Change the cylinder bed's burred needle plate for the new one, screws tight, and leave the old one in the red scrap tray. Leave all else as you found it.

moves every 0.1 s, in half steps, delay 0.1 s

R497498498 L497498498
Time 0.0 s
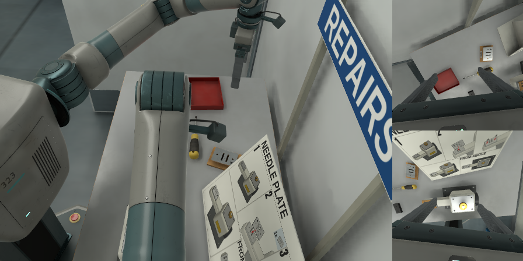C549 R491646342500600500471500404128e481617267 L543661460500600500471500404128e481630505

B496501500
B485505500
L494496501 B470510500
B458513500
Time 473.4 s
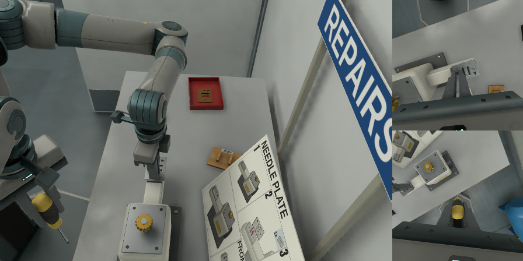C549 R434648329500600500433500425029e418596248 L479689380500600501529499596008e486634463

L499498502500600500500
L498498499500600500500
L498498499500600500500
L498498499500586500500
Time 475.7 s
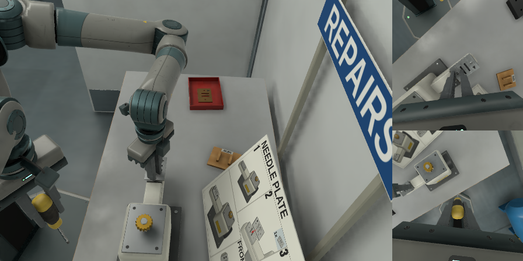C549 R434648329500600500433500425029e418596248 L479690380499600501546500589015e486633463

L497498501501376498500
L497498501500376500500
L498498499500376500500
L499498502500374500500
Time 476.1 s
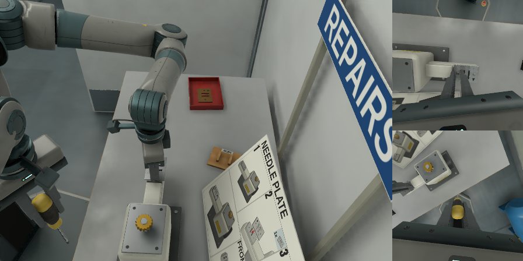C549 R434648329500600500433500425029e418596248 L479689380499600500474499596015e485636463

L500498500500374500500
L497500501500374500500
L497500501500374500500
L497498501500376500500
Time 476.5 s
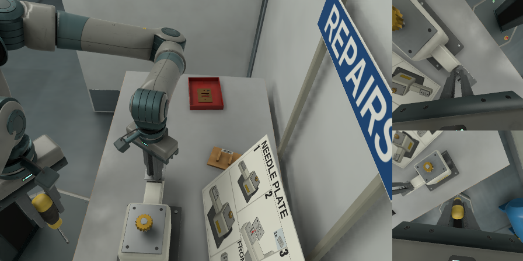C549 R434648329500600500433500425029e418596248 L479690380499600500415499552015e485640463

L497498501502376501500
L498498499500382500500
L500498500500416500500
L499498502500456500500
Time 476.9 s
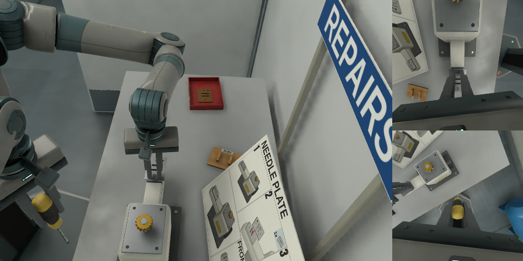C549 R434648329500600500433500425029e418596248 L479689380499600499401499484015e484643463

hold
L497498501
hold
hold
L499498502500500500494
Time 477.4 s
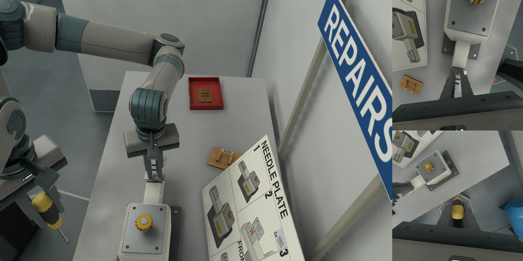C549 R434648329500600500433500425029e418596248 L479689380499600499404499472015e483644462

hold
L497498501500500500497
hold
hold
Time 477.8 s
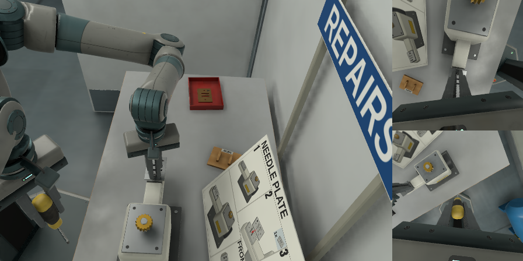C549 R434648329500600500433500425029e418596248 L479689380499600499404499472008e483644462

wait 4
L497498501500518500500
L497498501500550500500
L497498501500578500500
L497498501500594500500
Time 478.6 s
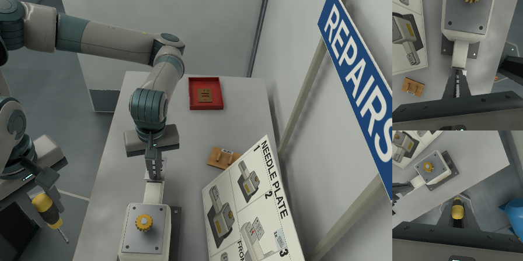C549 R434648329500600500433500425029e418596248 L479689380499600499402499482008e484644462

L497498501500598500500
L497498501500600500500
L497498501500600500500
L499498502500600500500
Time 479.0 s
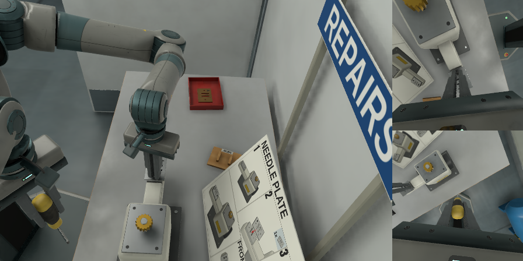C549 R434648329500600500433500425029e418596248 L479689380499600500405499531008e484641463

L499498502500600500500
L499498502500600500500
L499498502500600500500
L499498502500600500500
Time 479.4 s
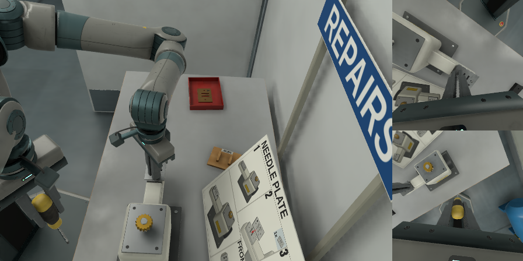C549 R434648329500600500433500425029e418596248 L479689380499600501445499584008e485638463

L497498501498600499500
L497498501498600499500
L497498501500600500500
L497498501500600500500
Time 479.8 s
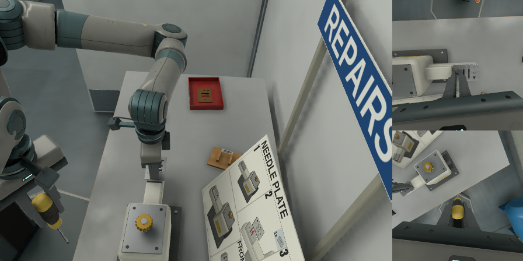C549 R434648329500600500433500425029e418596248 L479690380499600501494499600008e486636463

L497498501500600500500
L500498500500600500500
L500498500500600500500
L500498500500600500500
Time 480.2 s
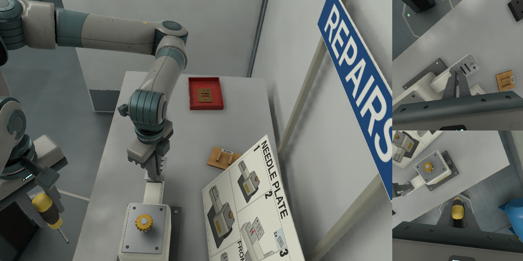C549 R434648329500600500433500425029e418596248 L479690380500600501558499581008e486634463

L500498500500600500500
L497498501500582500500
L497498501500550500500
hold
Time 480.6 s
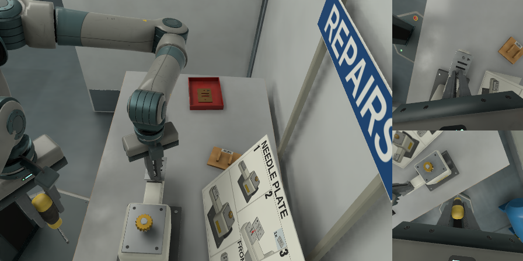C549 R434648329500600500433500425029e418596248 L479690381501600501593499537008e486632463

hold
hold
hold
L497498501500500500507
hold
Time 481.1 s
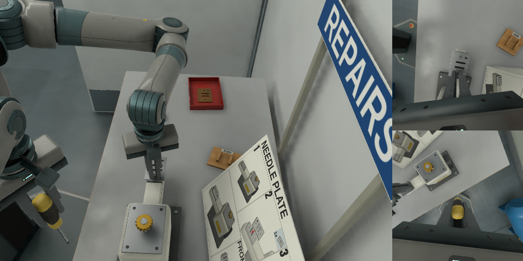C549 R434648329500600500433500425029e418596248 L479690381501600501596499528008e487631463

hold
hold
hold
L499498502500478500500
L499498502500438500500
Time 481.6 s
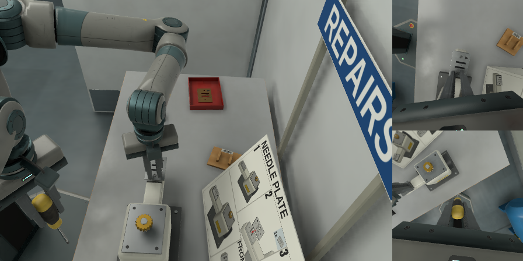C549 R434648329500600500433500425029e418596248 L479690380501600501596499528015e487631463

L499498502500402500500
L497498501500382500500
L497500501500376500500
L497500501500376500500
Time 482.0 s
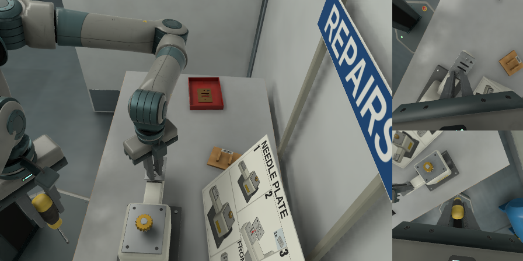C549 R434648329500600500433500425029e418596248 L479689381500600501573499569015e486633463

L499498502501376498500
L497498501501376498500
L497498501500374500500
L497498501500374500500
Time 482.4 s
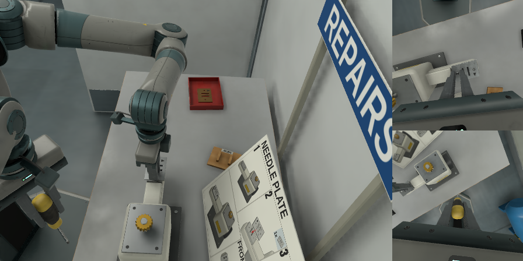C549 R434648329500600500433500425029e418596248 L479689380499600501507499600015e486636463

L500498500500374500500
L498498499500374500500
L498500499500376500500
L498498499500376500500
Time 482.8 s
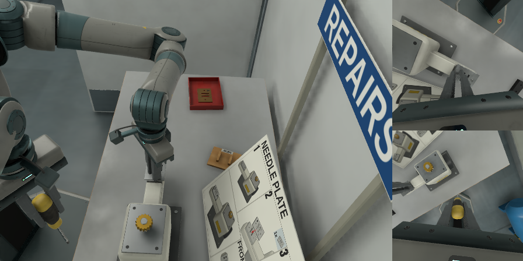C549 R434648329500600500433500425029e418596248 L479690380498600500437499578015e485640463

L497498501500376500500
L497498501500374500500
L499498502500376500500
L499500502502404501500
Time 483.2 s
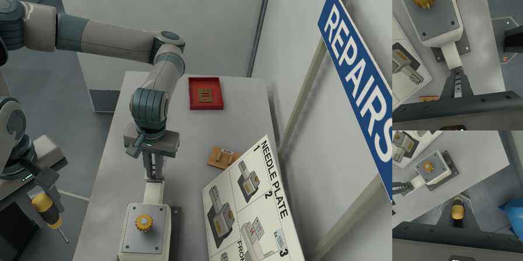C549 R434648329500600500433500425029e418596248 L479689380499600499403499524015e484643463

L498500499502444501500
L498498499
hold
hold
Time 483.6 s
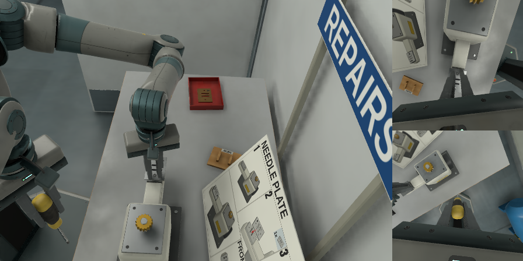C549 R434648329500600500433500425029e418596248 L479690380499600499404498472015e483645462

hold
L499498502500500500494
hold
L497498501500500500497
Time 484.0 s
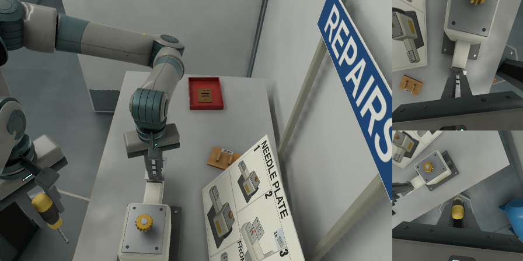C549 R434648329500600500433500425029e418596248 L480689380499600499404499472008e483645462

hold
hold
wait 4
L497498501500510500500
L497498501500540500500
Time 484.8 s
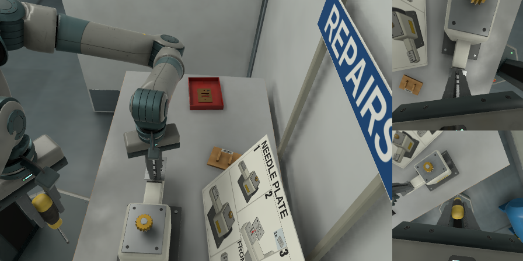C549 R434648329500600500433500425029e418596248 L480689380499600499404499472008e483645462

L497498501500572500500
L497498501500592500500
L497498501498598499500
L497498501498598499500
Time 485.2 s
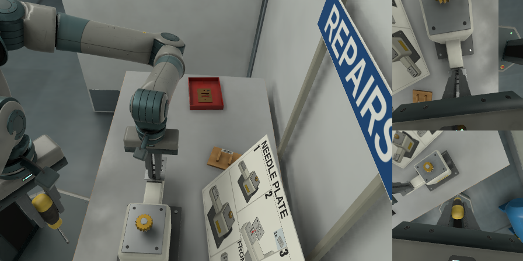C549 R434648329500600500433500425029e418596248 L479689380499600500401499513008e484643462

L496498502500600500500
L496498502500600500500
L497498501500600500500
L497498501500600500500
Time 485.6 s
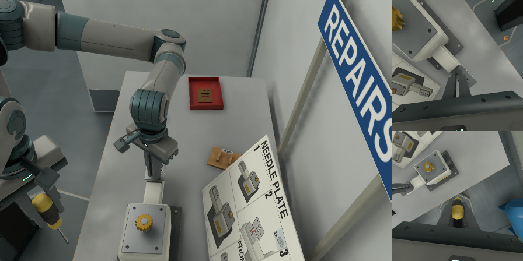C549 R434648329500600500433500425029e418596248 L479690380499600500425499566008e484641463

L499498502500600500500
L499498502500600500500
L499498502500600500500
L499498502500600500500
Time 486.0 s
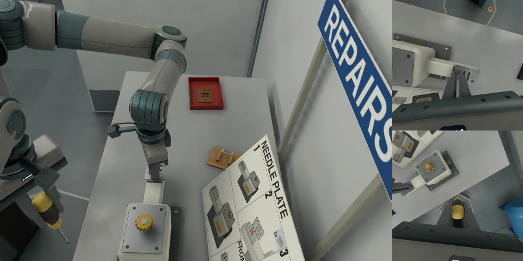C549 R434648329500600500433500425029e418596248 L479690380499600501475499597008e485638463

L499498502500600500500
L499498502500600500500
L499498502500600500500
L499498502500600500500
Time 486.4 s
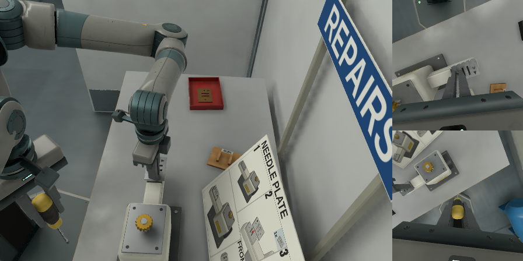C549 R434648329500600500433500425029e418596248 L479690380499600502534499594008e486636463

L499498502500600500500
L499498502500600500500
L499498502500600500500
L499498502500590500500
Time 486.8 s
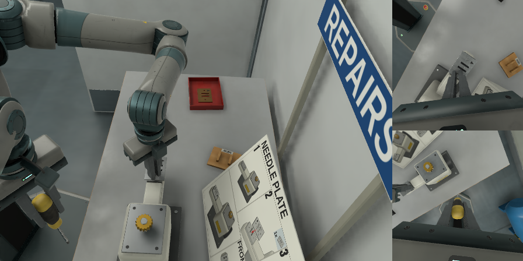C549 R434648329500600500433500425029e418596248 L479690381500600502577499564008e486633463

L499498502500560500500
hold
hold
hold
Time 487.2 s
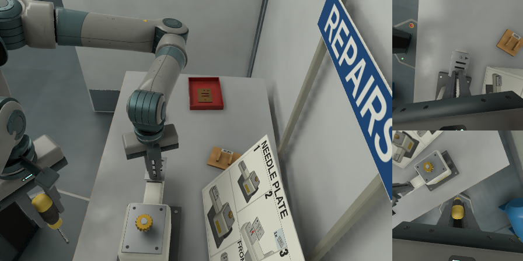C549 R434648329500600500433500425029e418596248 L479690381501600502596499528008e486632463

hold
L499498502500500500507
hold
hold
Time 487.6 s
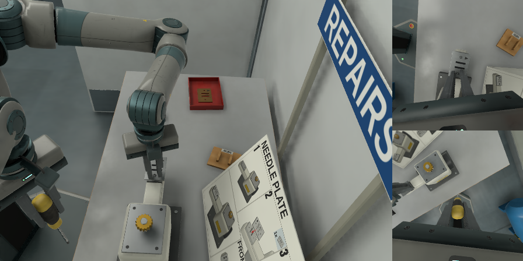C549 R434648329500600500433500425029e418596248 L479690381501600502596499528015e486632463

L497498501
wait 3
L497498501497500501500
hold
L499498502497500501500
hold
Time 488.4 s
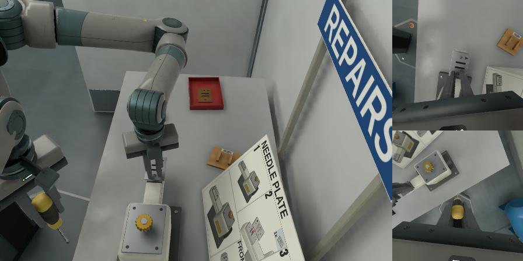C549 R434648329500600500433500425029e418596248 L479690381501600501596499528015e486632464

hold
L497498501
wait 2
L497498501500478500500
L498498499500438500500
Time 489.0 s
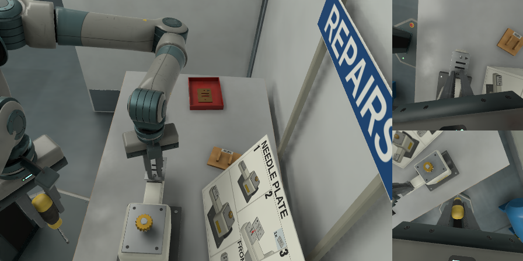C549 R434648329500600500433500425029e418596248 L479689381500600500596500528015e486632464

L500498500500402500500
L500498500500382500500
L500498500500376500500
L499498502500376500500
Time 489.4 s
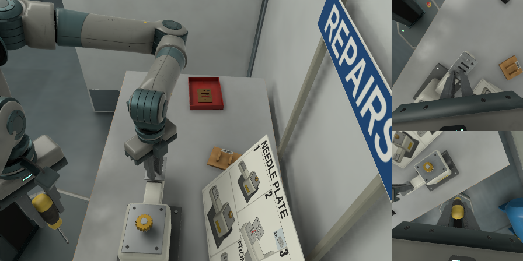C549 R434648329500600500433500425029e418596248 L479689381500600500566500575015e486634464

L497498501500376500500
L498498499498376499500
L498500499501374498500
L500498500501374498500
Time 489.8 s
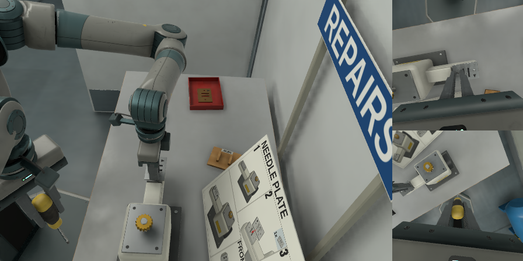C549 R434648329500600500433500425029e418596248 L479689380500600500498500600015e485637464

L497498501500374500500
L497498501500374500500
L497498501500376500500
L497498501500376500500
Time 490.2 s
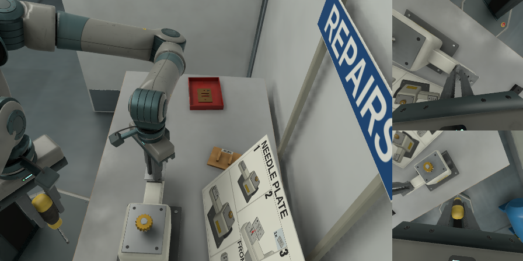C549 R434648329500600500433500425029e418596248 L479689380500600500430500571015e484640463

L498500499500376500500
L498498499500374500500
L497500501500376500500
L499498502500404500500
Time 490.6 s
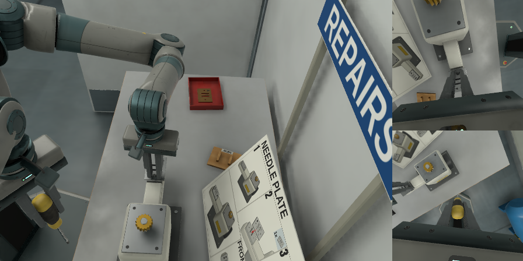C549 R434648329500600500433500425029e418596248 L479689380500600500400500505015e484644462

L498498503500444500500
L499498502
hold
hold
